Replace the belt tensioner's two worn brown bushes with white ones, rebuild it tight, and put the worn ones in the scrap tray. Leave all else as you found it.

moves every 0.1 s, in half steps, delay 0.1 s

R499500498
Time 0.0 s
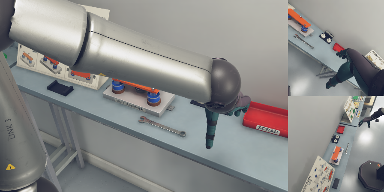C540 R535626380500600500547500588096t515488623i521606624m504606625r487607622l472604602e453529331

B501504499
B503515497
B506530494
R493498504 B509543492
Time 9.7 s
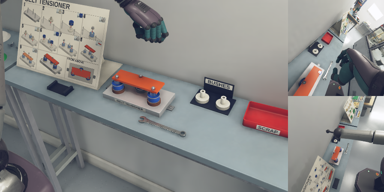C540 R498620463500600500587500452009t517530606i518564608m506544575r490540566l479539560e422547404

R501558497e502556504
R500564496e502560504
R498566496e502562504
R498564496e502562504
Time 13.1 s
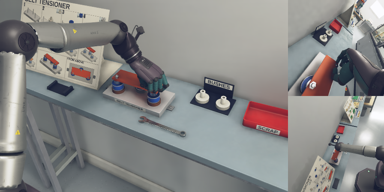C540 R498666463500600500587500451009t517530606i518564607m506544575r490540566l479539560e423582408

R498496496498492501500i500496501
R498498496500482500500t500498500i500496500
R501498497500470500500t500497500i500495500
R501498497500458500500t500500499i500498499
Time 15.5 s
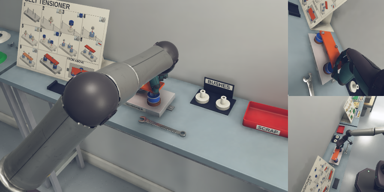C540 R499666464501600500481500598002t518534606i518558608m506545563r490543556l478542550e471587361

hold
R499498498501506502500t501512494i502489494
R499498498500516500500t501503498i501496498
R498496496500538500500t500499500i500501500
R498494496500560500500t500496500i499504500
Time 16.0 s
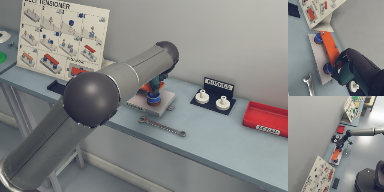C540 R499666464500600500483500599002t518534606i518558608m506545563r490543556l478542550e471587361

R498496496500584500500t500495500i499505500
R498498496500600500500t500497500
R498496496502606499500i500503500m500499505r500499502l500499501
R498494496501604497500m500498507r500498506l501498505
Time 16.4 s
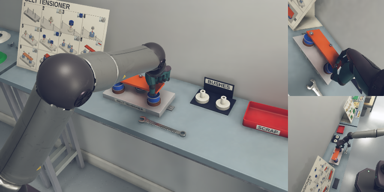C540 R499666463499600499530502595009t518530606i518563607m506545563r490543556l478542550e452574369

R498492496503600496500m500500506
R499492498501598497500m500500503r500499504
R499492498501602497500
R501492497501608497500l500500501
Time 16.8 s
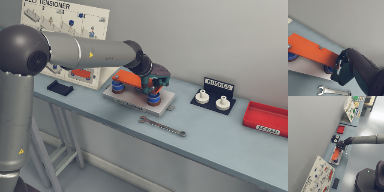C540 R499666463499600499571502570009t518530606i518564608m506544569r490541562l479540555e437570379

R499492498500620496500m500500501r500500501l500500501e428524591
R499494498500630496500t500500501m500500502r500500502l500500502
R499498498500628496500m500500503
R497502499498614496500m500500503r500500502l500500502
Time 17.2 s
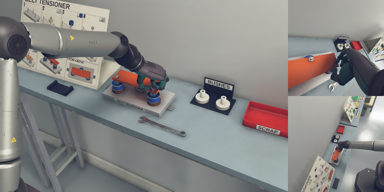C540 R499665463498600500599502515009t518530606i518564608m506544571r490541563l478540557e425573393

R497504499498582496500r500500502
hold
R498502496497520499500m500500501r500499501l501500501
R498500496
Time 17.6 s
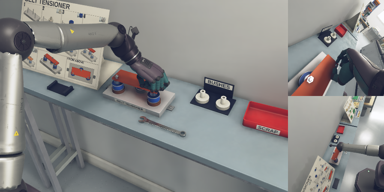C540 R498666463500600500593500463009t518530607i518564608m506543574r490541565l478540559e422580405

hold
hold
Rt500505500i500495500
R501498497500496500500
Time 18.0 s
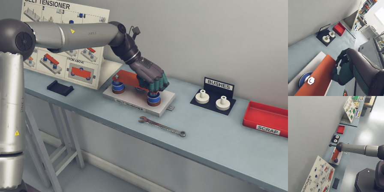C540 R498666463500600500592500461009t518530607i518564608m506543574r490540566l479539559e422580405

R501496497500492500500i501495500
R501496497500486500500i501495500
R501498497501470502500t500497499i500499499
R502498499501448502500t500501497i500496497m500500499r500500499l500500499
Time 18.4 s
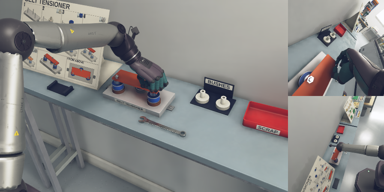C540 R498666463500600499594500466002t518534607i519559609m506543574r490540566l479539559e422580405

R502500499501418502500t500506496i501493495m500500497r500500497l500500497
R502498499502394499500t501509496i502490495
R501498497502384499500m500500497r500500497
R501500497502382499500t502510496i502489495m500500497r500500497l501501498
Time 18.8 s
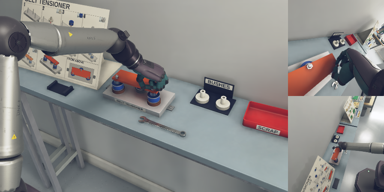C540 R499666463499600500598501518002t517534606i519558607m506543571r490540563l479540556e425573393

R499500498502388499500m500500497l501501498
R501500497502396499500m500500497r500500497l500501498
R501502497502402499500t502510495m500500497r500500497l500500498
R501502497502402499500e617518410
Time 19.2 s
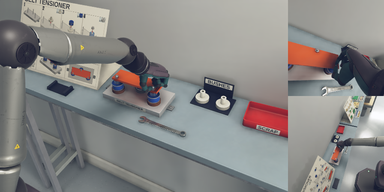C540 R499666463499600499571501570002t517534606i518558607m506543567r490540559l479541554e437570380

R502502499502402499500m500500497r500501498l500500498
R500502500503396501500
R500502500503386501500
R500500500504378503500m500501498r499501499l500501499
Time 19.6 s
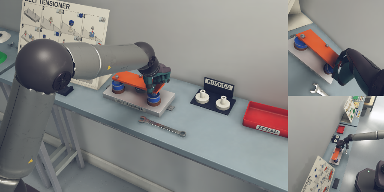C540 R499666464501600498522501597002t517534606i518558607m506544564r491541557l479541552e457577367

R500500500502372504500
R500500500502368504500
R500500500502368504500m500501500r500501499
R500500500502370504500
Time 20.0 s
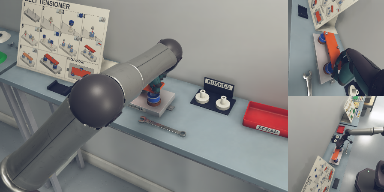C540 R499666464501600499461501592002t518534606i518558608m506545563r490541557l478542551e473590363

R499502498502380504500
R499502498499396503500
R498502496499418503500
R498502496498442501500
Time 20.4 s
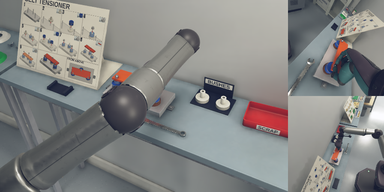C540 R499665464501600501411500546003t519534606i518558608m506545563r490542556l478542551e483608377

R500502496498466501500
R501502497
hold
hold
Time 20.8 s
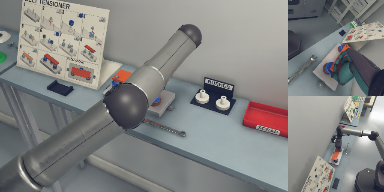C540 R498665464500600501405500532003t519534606i518558608m506545563r490542556l478542551e483611382

hold
R501500497498506501500t500509496i501492496r500501500
R503498496498516501500t500504498i501496498
R503496496498538501500t500499500i500501500r500499500e503482460
R503496496500564500500t500497501i500503500r500499500
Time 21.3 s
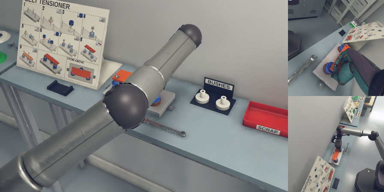C540 R498665464500600500406500535003t518534606i518558608m506545563r490543556l478542551e483611381

R502496495500592500500t500494501i499504500
R502496495501616502500t500496500
R499498494501630502500i500503500m500499504r500499502l500499502
R499500494501638502500i500502500m500498507r500499506l501497503
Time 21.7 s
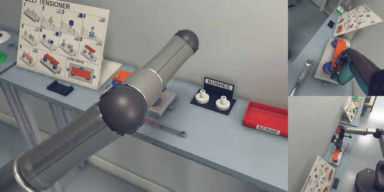C540 R499665464501600500429501570009t518529607i518562608m506545563r490542556l478542551e482602369

R499502494501640502500m500498508l500498505
R499502494503638501500t499500500m500500506l500499503
R499500494503628501500m500500504r500500502l500500502
R499498494502618499500r500500502l501500502
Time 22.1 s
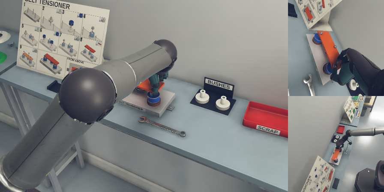C540 R499665464500600498495502600009t518529606i518564608m506543571r490541562l478539556e467583363

R499494494502610499500m500500502r500500502
R500492496504604498500r500500502l500500502
R500492496504600498500r500500502l500500502
R501492497504602498500
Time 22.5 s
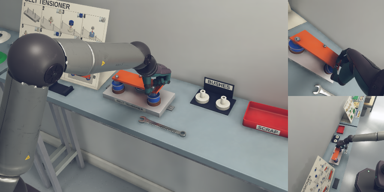C540 R499666463499600498554502584009t517529606i518564608m506543574r490541564l479539558e445572374

R501492497501608497500e403502586
R501492497501618497500
R501492497500626496500
R501494497500630496500
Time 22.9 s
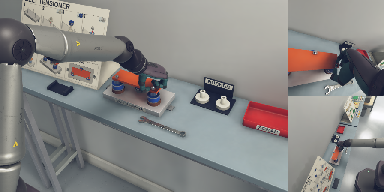C540 R499666463498600500591502541009t517529606i518564608m506543574r490541566l479539559e429571387

R499496498498622496500
R497500499498604496500
R497502499498570496500
hold
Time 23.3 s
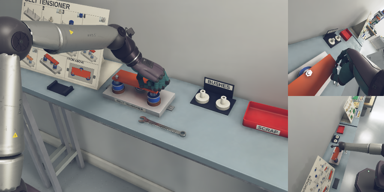C540 R499665463499600500596501471009t517529606i518564608m506543574r490541566l479539559e423579404

hold
hold
hold
Rt500501500i500499500
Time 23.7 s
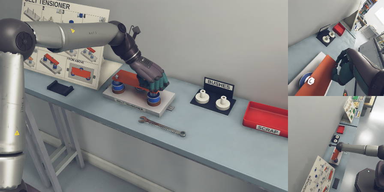C540 R498666463500600500592500461009t517529606i518564608m506543574r490541566l479539559e422580405

R500498496500498500500t500505500i500495500
R500498496501496502500
R500498496501492502500t500504500i501495500
R501498497500486500500t500502500i501495500
R501500497500468500500t500499500i500499500
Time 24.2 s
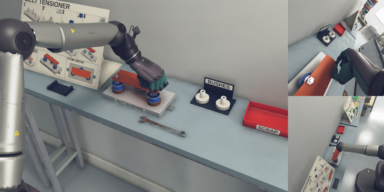C540 R498666463500600500593500463003t518534606i518559608m506543574r490541566l479539559e422580405

R501500497500446500500t500501498i500496497m500500499r500500499
R501500497500418500500t501506496i501493495m500500497r500500497l501500498
R502500499500396500500t501509495i502490494
R502498499502384499500m500500497r500500497l501500497
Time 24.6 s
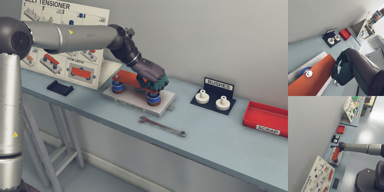C540 R499666463499600500599500487002t518534606i518558607m507543573r490541565l479539559e423576399

R502500499502382499500t501510495i502489495m500500497r500500497
R502500499502388499500m500500497l501500497
R501500497502396499500m500500497r500500497
R501500497502402499500m500500497l500500498
